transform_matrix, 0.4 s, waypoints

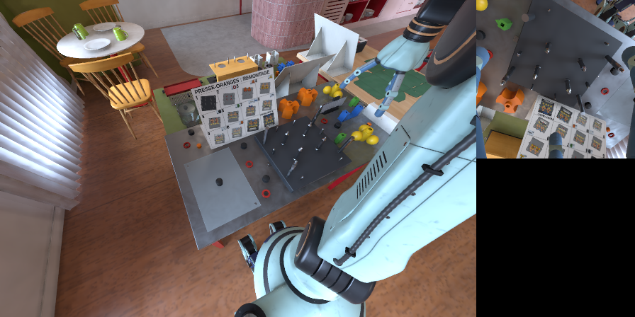R 279 -360 1181, 0 0 -100, 0 100 0, 142, tips 0 -82 147, 71 41 147, -71 41 147. Base. Camera 40 183 1489, 49 -20 -85, -38 -92 0
matrix: -1.000 0.000 -0.003 0.279 0.000 1.000 -0.001 -0.360 0.003 -0.001 -1.000 1.181; gripper: 0.142; thumb: 0.000 -0.082 0.147; index: 0.071 0.041 0.147; middle: -0.071 0.041 0.147
base: 0.000 0.000 0.000

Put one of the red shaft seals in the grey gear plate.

matrix: -1.000 0.000 0.000 0.277 0.000 1.000 0.000 -0.359 0.000 0.000 -1.000 1.181
base: 0.025 0.001 0.040
